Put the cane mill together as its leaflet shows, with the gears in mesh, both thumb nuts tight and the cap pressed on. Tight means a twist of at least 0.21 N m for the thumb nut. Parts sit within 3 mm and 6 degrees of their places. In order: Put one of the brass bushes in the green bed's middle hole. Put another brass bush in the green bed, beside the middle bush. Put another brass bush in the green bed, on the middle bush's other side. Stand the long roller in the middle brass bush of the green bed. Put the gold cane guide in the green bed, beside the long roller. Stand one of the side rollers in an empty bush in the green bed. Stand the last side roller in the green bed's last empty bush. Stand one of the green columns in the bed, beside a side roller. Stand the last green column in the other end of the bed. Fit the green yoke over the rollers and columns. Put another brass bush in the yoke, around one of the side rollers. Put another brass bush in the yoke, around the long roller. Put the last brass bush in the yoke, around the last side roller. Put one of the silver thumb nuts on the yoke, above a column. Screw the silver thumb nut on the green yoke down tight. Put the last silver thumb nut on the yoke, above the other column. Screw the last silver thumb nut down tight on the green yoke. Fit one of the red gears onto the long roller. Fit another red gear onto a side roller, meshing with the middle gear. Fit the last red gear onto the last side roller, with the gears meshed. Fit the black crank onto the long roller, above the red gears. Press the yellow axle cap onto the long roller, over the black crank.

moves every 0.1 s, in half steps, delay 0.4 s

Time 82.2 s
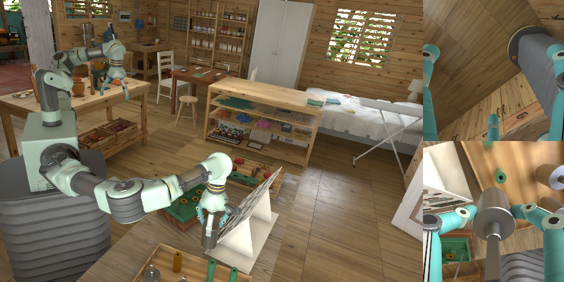C525 R518666444501600499406500467049t500468646i528517646m472516646e459616404 L385622637499600500578500437142t500582647i571459647m429459647e318585629

R472508654502512500500e546506603
R472508654502512499500e542506611
R472508652502512499500e536506617
R470510651500512498500e530508624
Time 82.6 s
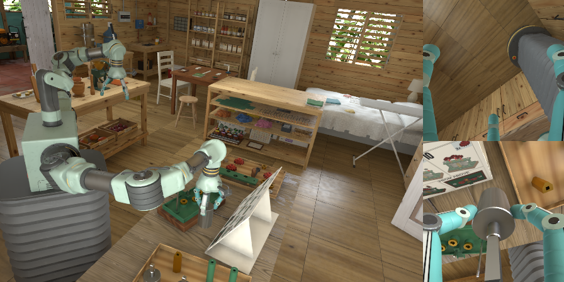C525 R514670472500600499404500473049t500468646i528517646m472516646e467617417 L385622638499600500578500437142t500582647i571459647m429459647e318585629

R469510651502512500500e523510629
R468512646502510500500e516512631
R472512637502510500500e508514631
R477516608500508498500e502518605
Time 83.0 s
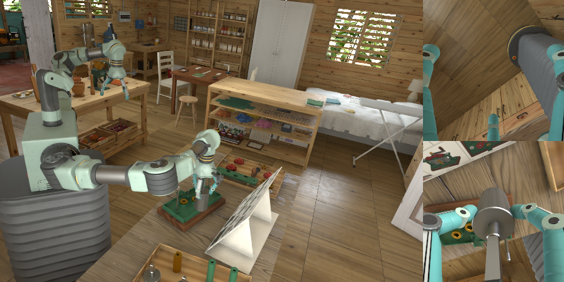C525 R509673504501600499402500482049t500468646i528517646m472516646e476618441 L385622638500600500578500437142t500582647i571459647m429459647e318585629

R487526565500506498500e500524568
R494526525e500520533
Re501510515
hold
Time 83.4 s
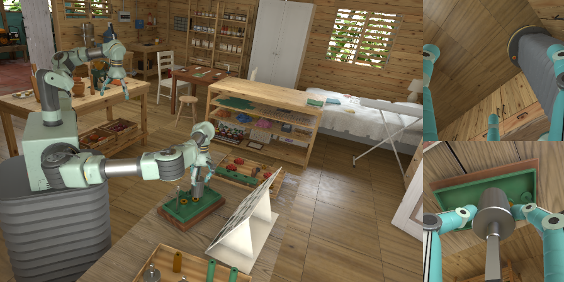C525 R505677527500600499401500487049t500468646i528517646m472516646e478620458 L384622638500600500578500437142t500582647i571459647m429459647e317585629

R497490495
hold
hold
hold
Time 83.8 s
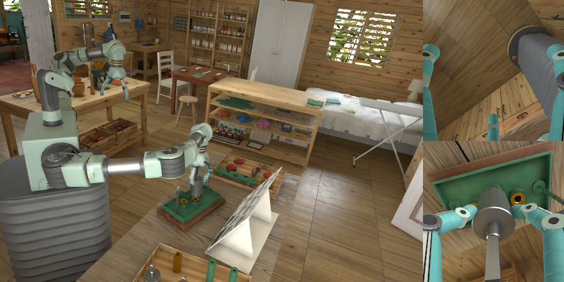C525 R504682533500600499401500489049t500468646i528517646m472516646e479623467 L384622638500600500578500437142t500582647i571459647m429459647e317585629

hold
R497492493
R498492491
Ri463477476m537479477
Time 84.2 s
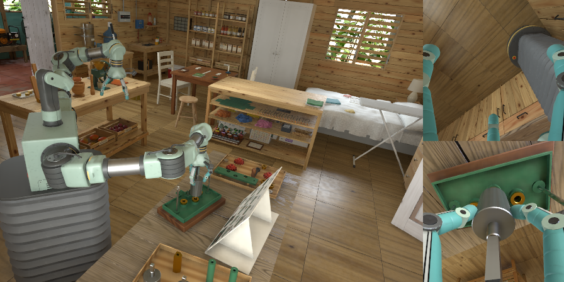C525 R504682533501600499401500489049t500468646i528517646m472516646e479623467 L384622638500600500578500437142t500582647i571459647m429459647e317585629

hold
hold
R499496498500492500500
R499504498500488500500
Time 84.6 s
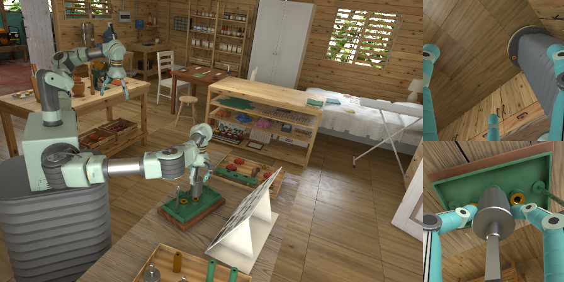C525 R504682532501600499401500489049t500468646i528517646m472516646e479624466 L384622638500600500578500437142t500582647i571459647m429459647e317585629

R499510498500488500500
R499510498
R499508498
R497506497
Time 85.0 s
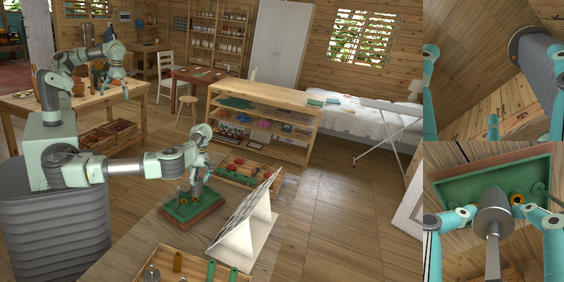C525 R504682532500600499401500487049t500468646i528517646m472516646e479624466 L384622638500600500578500437142t500582647i571459647m429459647e317585629

R497502497
hold
hold
hold
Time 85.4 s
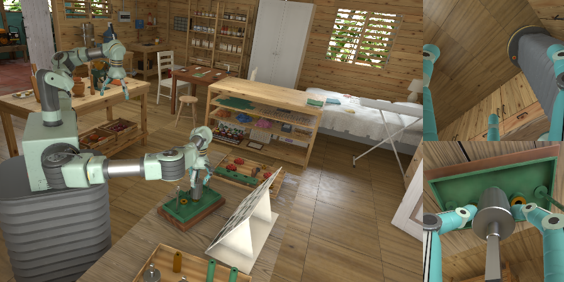C525 R504686533500600499401500483049t500468646i528517646m472516646e479625466 L384622638500600500578500437142t500582647i571459647m429459647e317585629

R497496497
R497500495
R497504495
R499510496t500524491i471481484m529484485
Rt500508498i489493497m511494497
Rt500499500i501500500m499500500
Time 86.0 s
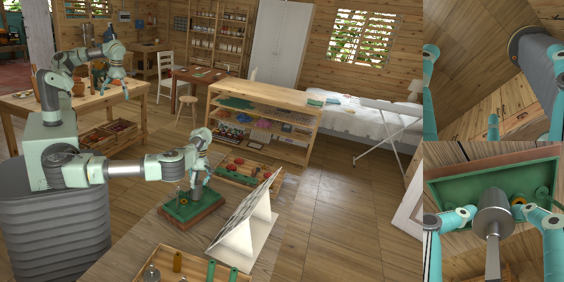C525 R504687533500600499401500483049t500468646i528517646m472516646e479626466 L384622638500600500578500437142t500582647i571459647m429459647e317585629

Rt500498500i501501500m498501500
R497496497t500497500i502502500m498501500
Rt500497500i503502500m497502500
Rt500495500i504502500m496502500
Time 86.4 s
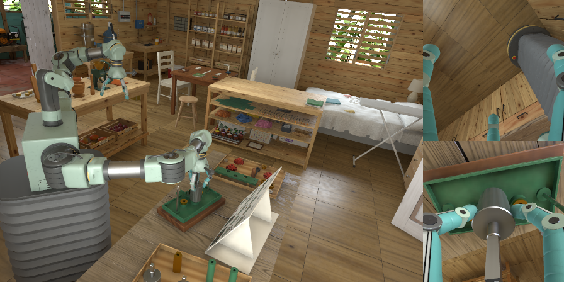C525 R504689533500600499401500483050t500467646i529517647m472516646e479628466 L384622638500600500578500437142t500582647i571459647m429459647e317585629

Rt500497500
hold
hold
R499496496
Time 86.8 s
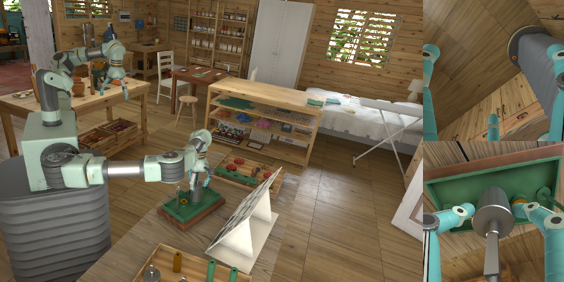C525 R504689533501600500401501483057t500463646i531519647m469518647e479628466 L384622638500600500578500437142t500582647i571459647m429459647e318585629

R499480496
R499458494
R497424493
R495398486500504500500
R492382463500516500500
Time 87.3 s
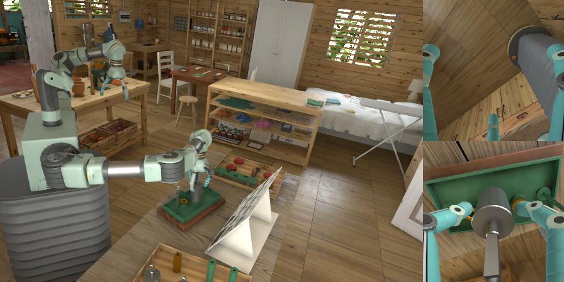C525 R504689533500600499401500483063t500460646i535520647m466520647e479628466 L384622638500600500578500437142t500582647i571459647m429459647e318585629

R489384432500534500500i499499500
R486422392500552500500t500504500i494497499m505497499
R483466364502566500500t500502500i498499500m501499500
R480510347500574500500t500505499i494496498m506496499
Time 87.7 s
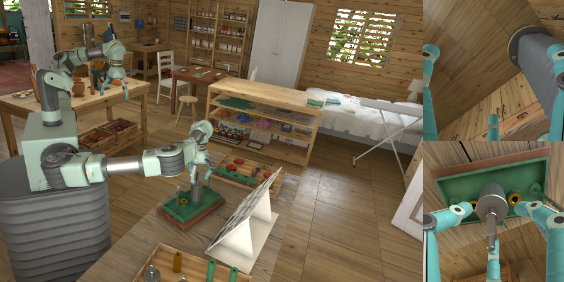C525 R504673530501600499401501486063t500460646i535520647m466520647e478617465 L384622638500600500578500437142t500582647i571459647m429459647e318585629

R481530346500576500500t500502500i499499500m501499500
R481540346500576502500t500504499i495497499m505498499
R480540347500576502500t500500501i501501501m499501501
R479538347500576500500m499501501
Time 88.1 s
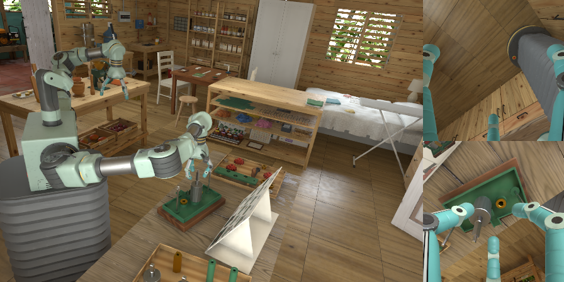C525 R501663513501600500401501517057t500463646i531518647m468518646e476612450 L384622638500600500578500437142t500582647i571459647m429459647e318585629

R479536347500576500500
R479536345500576500500
R483536346500576502500
R483538356500572500500
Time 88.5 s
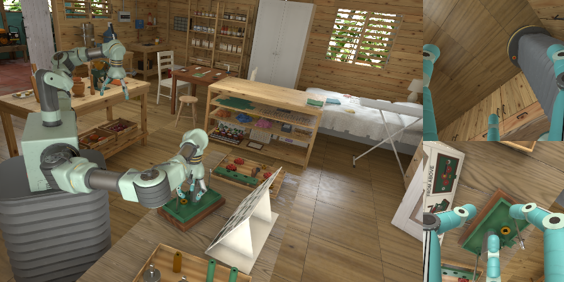C525 R498670485501600500420501560052t500465646i529516646m471517646e471620424 L384622638500600500578500437142t500582647i571459647m429459647e318585629

R484540375500564500500t500504500i497498500m503498500
R487542415500544500500t500506498i493496498m508496498
R493542453498524501500t500503500i497498500m503498500
R496530483t500507498i492495497m508495497
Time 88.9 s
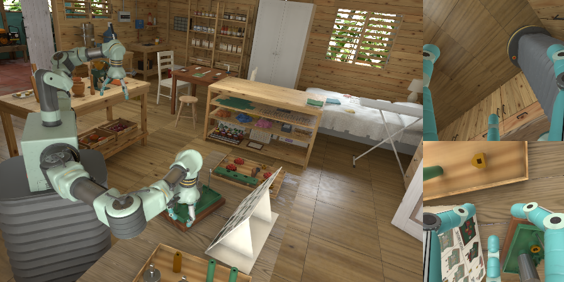C525 R495677457501600500457500590054t500465647i530517647m470517647e459627401 L384622638500600500578500437142t500582647i571459647m429459647e318585629

R499514496498502500500t500500501i501501501m498501501
hold
Rt500497501
hold
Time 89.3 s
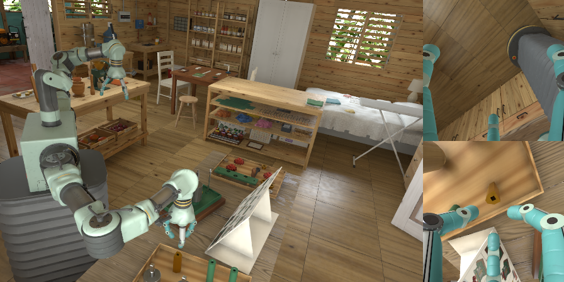C525 R493685443500600500482500598044t500469646i526515646m475515646e448632389 L384622637500600500578500437142t500582647i571459647m429459647e318585629

hold
hold
hold
R500498502
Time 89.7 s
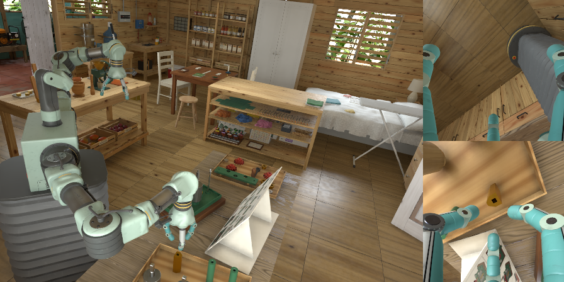C525 R493686443500600499482501598045t500469647i526515647m473515647e448633389 L384622638500600500578500437142t500582647i571459647m429459647e318585629

hold
hold
hold
R494520499
R495546497
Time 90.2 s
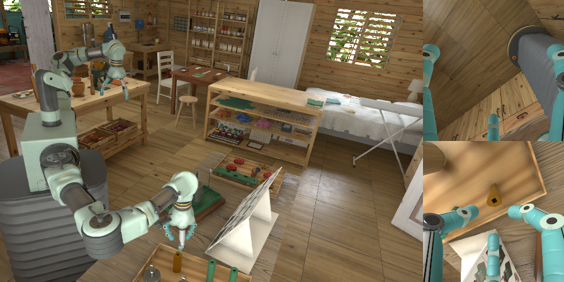C525 R494686443500600499482501598046t500469647i526515647m473515647e448633389 L384622638500600500578500437142t500582647i571459647m429459647e318585629

R493572496
R495578495
R497568497
R498548500
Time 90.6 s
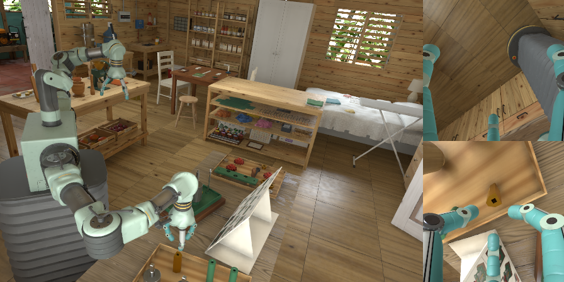C525 R493688443501600499482501598046t500469647i526515647m473515647e448633389 L384622638500600500578500437142t500582647i571459647m429459647e318585629

R498524501
R498508500
hold
hold
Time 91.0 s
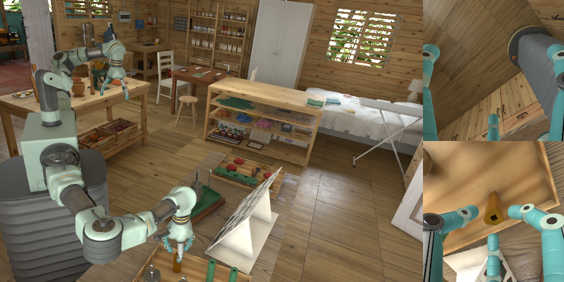C525 R493702442500600499482501598046t500469647i526515647m473515647e447637389 L384622638500600500578500437142t500582647i571459647m429459647e318585629

hold
R499498498
R501498496t500504500i496498500m504498500
Rt500505500i496497500m505497500
Rt500505500i496497500
Rt500505500i495497500m505497500
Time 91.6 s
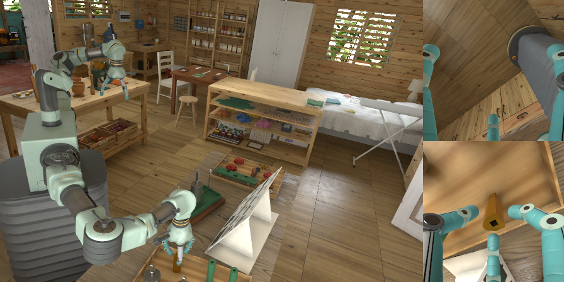C525 R493704442500600499482501598046t500469647i526515647m473515647e447637389 L384622638500600500578500437142t500582647i571459647m429459647e318585629

Rt500505500i495497500m505497500
Rt500505500i495497500m505497500
Rt500505500i495497500m505497500
Rt500505500i495497500m505497500
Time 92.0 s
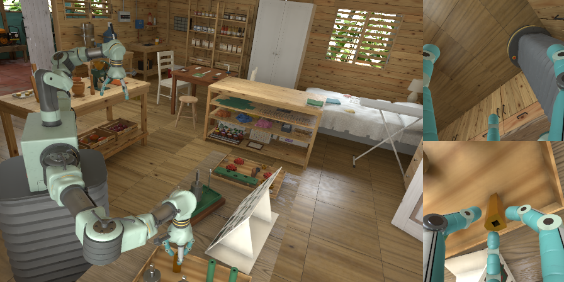C525 R493704442500600499482501598037t500474647i523513647m477513647e447638389 L384622638500600500578500437142t500582647i571459647m429459647e318585629

R498498500t500505500i499500500m505497500
Rt500501500i498499499m502499499
Rt500506497i490494495m509495495
Rt500511494i483490491m514492491
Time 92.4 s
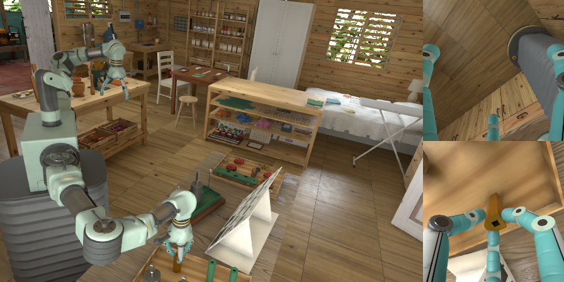C525 R493704442500600499482501598024t500480647i518510647m483510647e447638389 L384622638500600500578500437142t500582647i571459647m429459647e318585629

Rm515492491
Rm514492492
R498494500
R498476500
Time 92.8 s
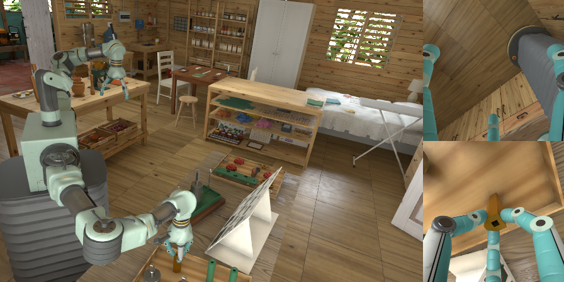C525 R493704442500600499482501598019t500483647i516509647m485508647e447638389 L384622638500600500578500437142t500582647i571459647m429459647e318585629

R499456504500502500500
R499432531500504500500t500512494i482490490m516492491
R499418566500508500500t500514493i480489488m518491490
R498410606500510498500t500515492i478488486m520490488e561468562
R496412631500512500500i478488487
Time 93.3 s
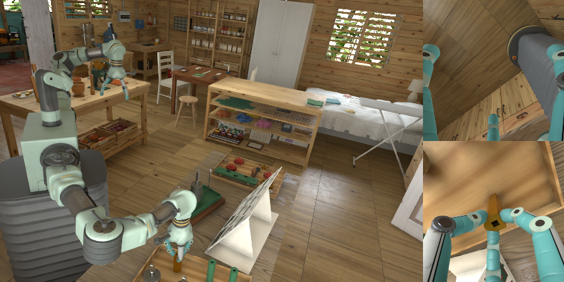C525 R493702442500600499482501598018t500483646i516509647m486508646e447637389 L385622638500600500578500437142t500582647i571459647m429459647e318585629

R495414643500514500500
R497414645500514500500
R495412643500514500500
R493410642502514500500
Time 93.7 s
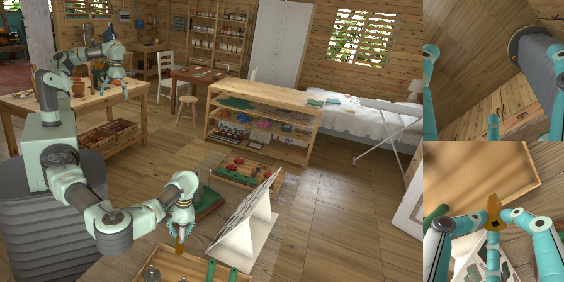C525 R494689454501600500487501599018t500484646i516509647m486508646e453634394 L384622637500600500578500437142t500582647i571459647m429459647e318585629

R493412644502514500500
R496412647502516500500
R498416648500514498500
R499424646500516498500
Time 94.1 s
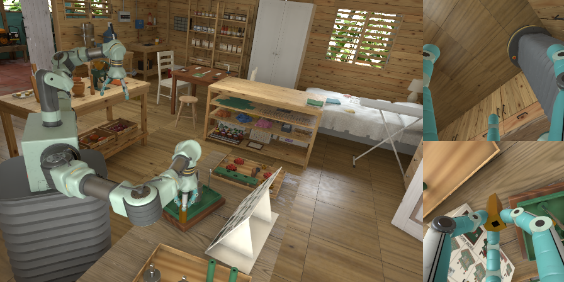C525 R493674480500600499496501600018t500484646i516509647m486508646e467627413 L385622638499600500578500437142t500582647i571459647m429459647e318585629

R498436648500514498500
R498458648502516500500
R499514635502514500500
R500572615502512499500
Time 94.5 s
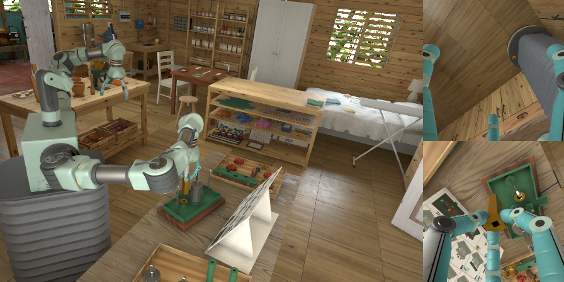C525 R493659507500600499505501600018t500484646i516509647m486508646e475617438 L384622638500600500578500437142t500582647i571459647m429459647e318585629

R500614580500508498500
R501622548
R502606519
R500582502
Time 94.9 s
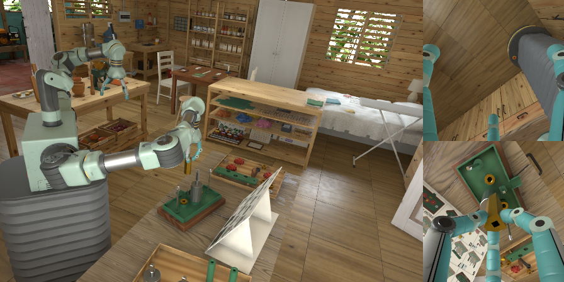C525 R493658536500600499515501599018t500484646i516509647m486508646e476614469 L384622638500600500578500437142t500582647i571459647m429459647e318585629

R497544495
R497518495
hold
hold
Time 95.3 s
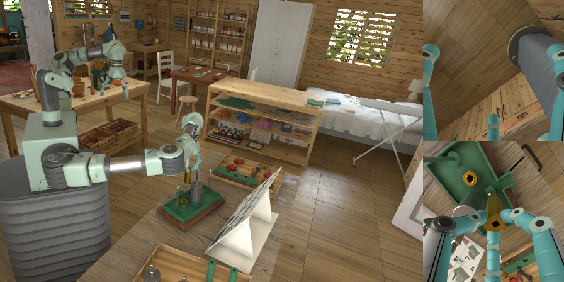C525 R493676543500600499517501598018t500484646i516509647m486508646e478625475 L385622638500600500578500437142t500582647i571459647m429459647e318585629

hold
hold
hold
R497496493
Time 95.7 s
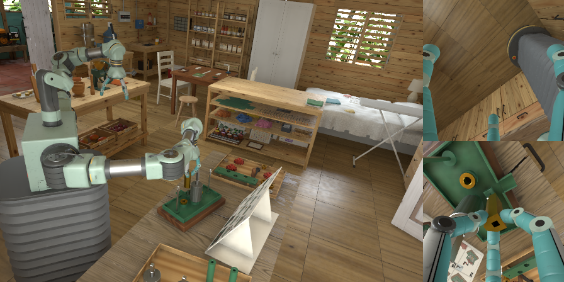C525 R493681543501600499517501599018t500484646i516509647m486508646e478629474 L384622638500600500578500437142t500582647i571459647m429459647e318585629

R498496491t500514493i479487486m520491488
hold
R499494496
hold
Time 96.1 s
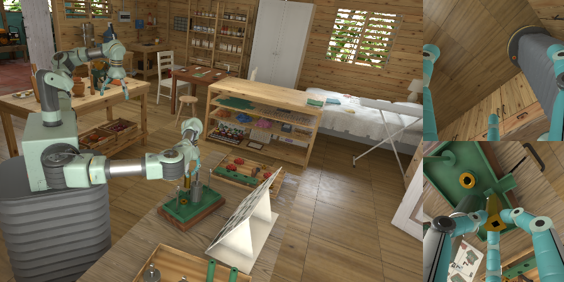C525 R493681543501600499517501599018t500484646i516509647m486508646e478630474 L384622638500600500578500437142t500582647i571459647m429459647e318585629

hold
R507504489501504502500
R515514481503506505500
R515518481
R509514488
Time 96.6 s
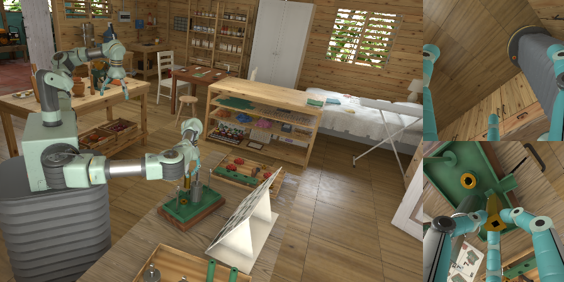C525 R493681542501600499517501599018t500484646i516509647m486508646e478630474 L384622638500600500578500437142t500582647i571459647m429459647e318585629

R501510494
R499510496i478488487
R497506495
hold
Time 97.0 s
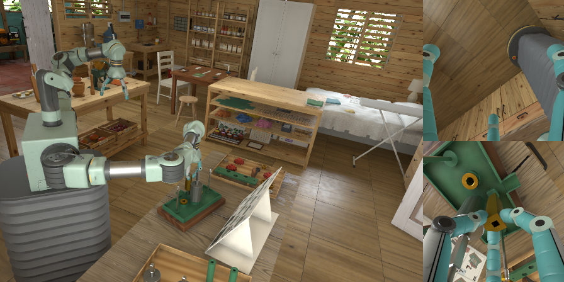C525 R495683540498600500520500598018t500484646i516509647m486508646e479632472 L384622638500600500578500437142t500582647i571459647m429459647e318585629

hold
R499496498
hold
R499496498
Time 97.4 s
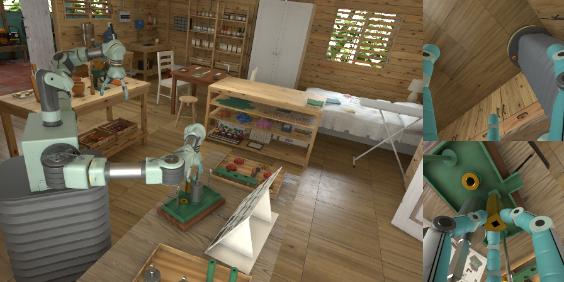C525 R496686540498600500520500598018t500484646i516509647m486508646e479633471 L384622638500600500578500437142t500582647i571459647m429459647e318585629

hold
R499498496
R499506496
R499514496
R499518496
R499518496
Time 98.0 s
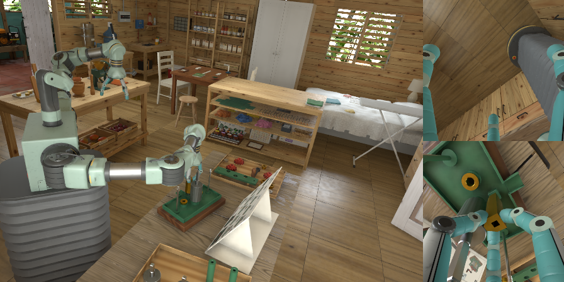C525 R496686540498600500520500598018t500484646i516509647m486508646e479634471 L384622638500600500578500437142t500582647i571459647m429459647e318585629

R499516498
R499514498t500507497i488494494m510495495
Rt500499500i499500500m501500500
Rt500499500i501501500m499501500
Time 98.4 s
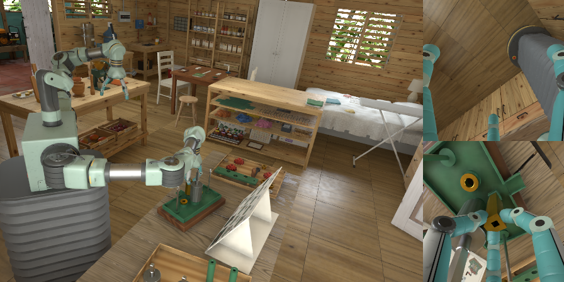C525 R496689540498600500520500598018t500484646i516509647m486508646e479635471 L384622638500600500578500437142t500582647i571459647m429459647e318585629

Rt500498500i502501500m498501500
R501500496502500500500t500497499i503501499m497502499
Rt500493500i505503500m494503500
Ri505503499
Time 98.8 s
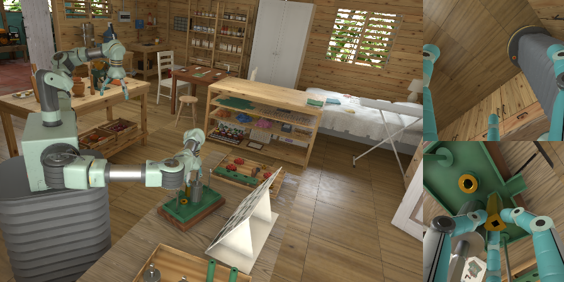C525 R496691540499600500520500598021t500482646i518510647m485509647e479637471 L384622638500600500578500437142t500582647i571459647m429459647e318585629

Ri503503500
Ri501501500m498501500
hold
R499490498i499500500
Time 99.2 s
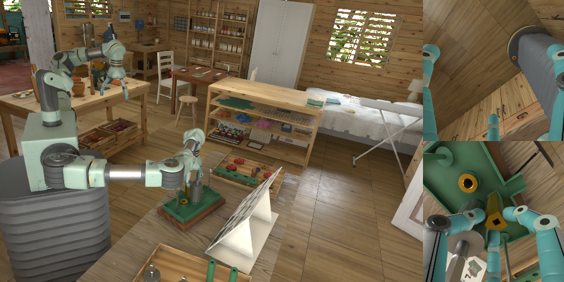C525 R496691540499600501520500598031t500477646i521512647m481511646e479637471 L384622638500600500578500437142t500582647i571459647m429459647e318585629

R499472498
R499442498
R497410495
R496380493
R495358486500496500500
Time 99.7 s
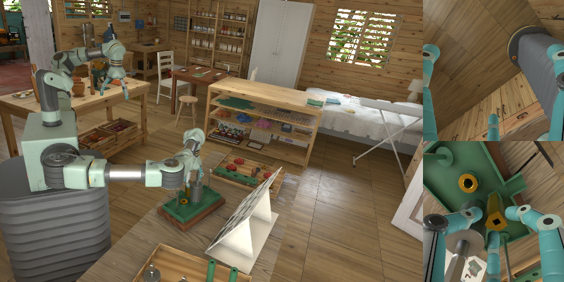C525 R496691540499600501520500598036t500475646i523513647m478513646e479637471 L384622638500600500578500437142t500582647i571459647m429459647e318585629

R495362462500488500500t500496500i503502500m496502500
R494388421500474500500
R495438380500462500500t500493500i506503500m494504500
R495494355500454500500
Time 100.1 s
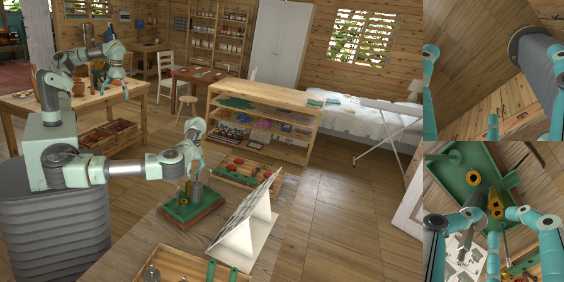C525 R496675540499600501520499598035t500475646i522513647m478513646e479628471 L384622638500600500578500437142t500582647i571459647m429459647e318585629

R497538347498452500500t500493500i506503500m494504500
R499560348498452500500
R498564352498452500500t500493500i506504500m494503500
R498564354498452500500
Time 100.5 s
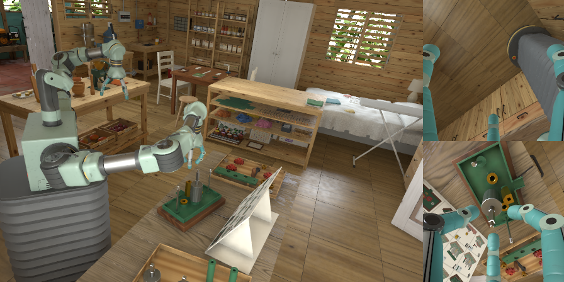C525 R495657525499600501503499600046t500469646i527516647m473516647e477614461 L384622638500600500578500437142t500582647i571459647m429459647e318585629

R497560357498452500500
R497554364498456500500
R497546382500462500500t500496500i505502500m495503500
R498536411500472500500
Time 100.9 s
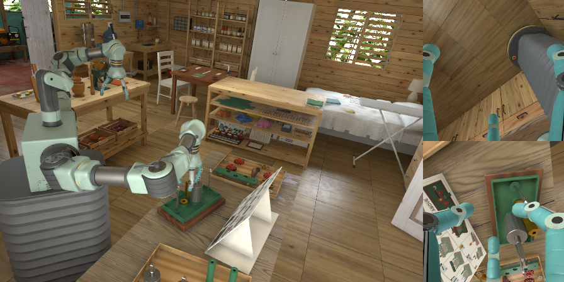C525 R495667498500600500473500596061t500461646i533519647m467519647e475619435 L384622638500600500578500437142t500582647i571459647m429459647e318585629

R498524446500482500500
R500510475
R499502494
hold
